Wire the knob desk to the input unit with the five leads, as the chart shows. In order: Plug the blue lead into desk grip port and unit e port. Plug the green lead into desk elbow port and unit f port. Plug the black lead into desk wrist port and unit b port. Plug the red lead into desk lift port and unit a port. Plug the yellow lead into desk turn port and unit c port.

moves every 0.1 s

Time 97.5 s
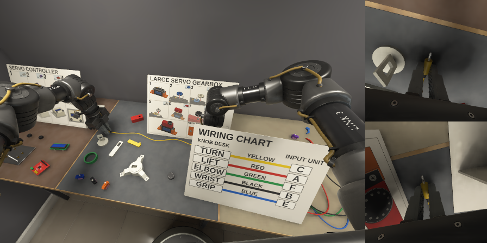C548 R530653349500600500483500401010e582555334 L403653373513599499517499599011e397559316

R497462507505495502500 L508462505508503503500
R499456510509491503500 L511458507513505504500e471464485
R502460512511489504500 L511461509516505505500
R504468514513488503500 L511470510518506506500
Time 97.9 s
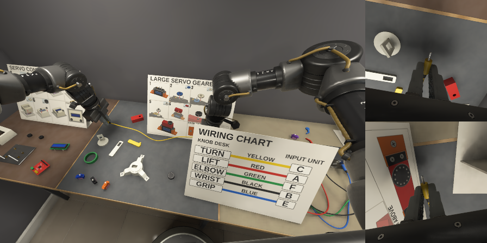C547 R531637353495599513496513401010e587543333 L407638376507598516524483596011e387546312

R505476515513487502500 L510477511518507507500
R506479516514486502500 L510479511518507508500
R507480514514486501500e520486492 L510481509518506508500
R508479514515486500500 L511479506518506508500
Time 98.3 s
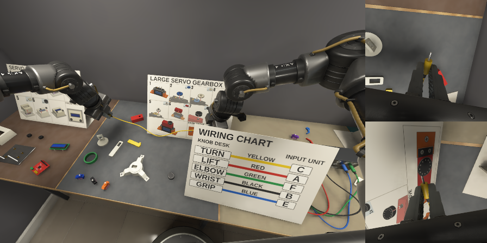C548 R533629359489595530515532406010e595537330 L411629380499592540536463586011e381541306

R508477512515485499500 L512477503516507508500
R508475511515485497500 L512474501515507508500
R508469510515486495500 L513470496513506508500e498482495
R507464508514486494500 L514463492510506507500
